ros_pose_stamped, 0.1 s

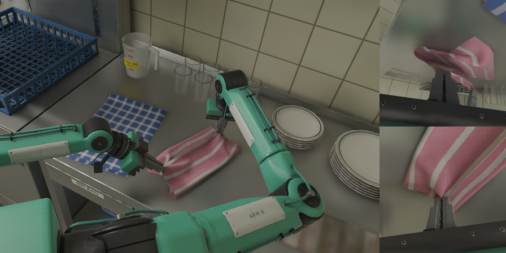R 543 -631 70, 13 -4 -99, 33 95 0, 2. L 438 -398 71, -13 -74 -66, 98 -18 1, 3. Camera -153 -229 831, 66 -28 -69, -31 -95 9
right_pose: {position: {x: 0.5427, y: -0.6306, z: 0.0703}, orientation: {x: 0.165, y: 0.984, z: -0.010, w: 0.068}}
right_gripper: {position: 0.0023}
left_pose: {position: {x: 0.4382, y: -0.3984, z: 0.0710}, orientation: {x: 0.701, y: 0.582, z: -0.314, w: 0.267}}
left_gripper: {position: 0.0026}

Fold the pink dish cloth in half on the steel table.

right_pose: {position: {x: 0.5435, y: -0.6307, z: 0.0798}, orientation: {x: 0.165, y: 0.983, z: -0.011, w: 0.076}}
right_gripper: {position: 0.0041}
left_pose: {position: {x: 0.4387, y: -0.3982, z: 0.0807}, orientation: {x: 0.700, y: 0.581, z: -0.315, w: 0.269}}
left_gripper: {position: 0.0042}
